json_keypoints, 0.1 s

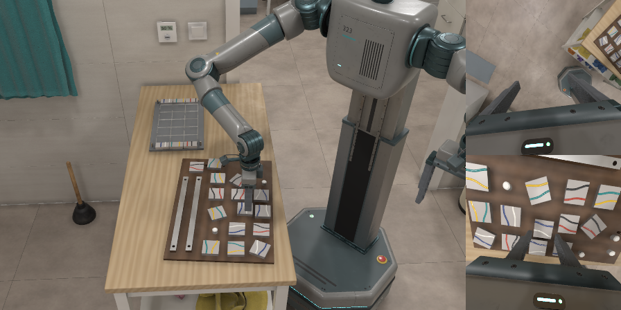R 510 -127 60, 0 0 -100, -77 -64 0, 61. L 539 489 476, 0 0 -100, 0 -100 0, 128. Base. Camera 1397 626 1262, -56 -52 -65, -68 73 0
{"right": {"points": [509.4, -127.0, 180.1, 540.9, -101.4, 60.2, 478.7, -153.0, 60.0]}, "left": {"points": [539.4, 489.1, 596.1, 539.1, 414.9, 476.2, 539.1, 562.9, 475.9]}, "base": [0.0, 0.0, 0.000]}

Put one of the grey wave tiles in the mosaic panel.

{"right": {"points": [509.0, -126.1, 172.4, 540.5, -100.5, 52.4, 478.3, -152.1, 52.3]}, "left": {"points": [539.2, 489.0, 596.2, 538.9, 414.9, 476.3, 538.8, 562.9, 476.1]}, "base": [0.0, -0.1, 0.000]}
